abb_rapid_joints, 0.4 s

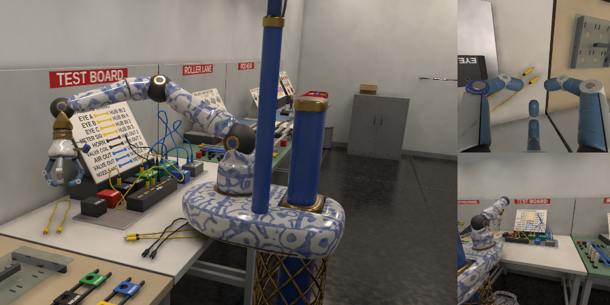R joints 9 61 55 69 -27 71 -25, 564 255 149, -19 29 -94, 48 86 17, 38, tips 0 -27 133, 23 13 133, -23 14 132. Torso joints 588. Base. Camera -314 1241 597, 30 -92 -25, -94 -33 5
MoveAbsJ [8.8,60.8,54.9,68.5,-26.9,70.8,-25.4], vmax, fine, tool0;
g_MoveTo 37.5;
Set_thumb [0.0,-26.8,132.9];
Set_index [23.0,13.4,132.9];
Set_middle [-23.2,13.6,132.5];
Set_torso [588.3];
Set_base [0.0,0.0,0.0];

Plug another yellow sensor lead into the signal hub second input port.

MoveAbsJ [9.9,73.4,55.5,60.0,-23.7,70.6,-34.9], vmax, fine, tool0;
g_MoveTo 36.1;
Set_thumb [0.0,-26.3,132.9];
Set_index [23.2,13.5,133.1];
Set_middle [-23.3,13.2,133.0];
Set_base [-0.1,0.1,0.0];
